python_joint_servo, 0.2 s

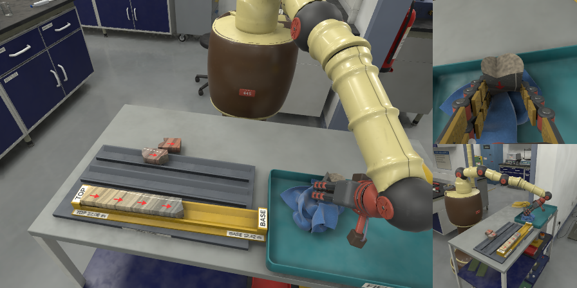R joints -18 82 16 16 7 106 -157, 652 240 43, -64 -10 -76, 4 99 -16, 46. Torso joints 272. Base. Camera 1110 5 583, -74 -9 -67, -15 99 3
arm.servo_j([-0.322, 1.427, 0.272, 0.274, 0.114, 1.857, -2.732])
arm.gripper.move(0.046)
torso.move(0.272)
base.move(0.000, 0.000, 0.000)

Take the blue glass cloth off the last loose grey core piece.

arm.servo_j([-0.322, 1.438, 0.218, 0.338, 0.118, 1.843, -2.733])
arm.gripper.move(0.037)
torso.move(0.271)
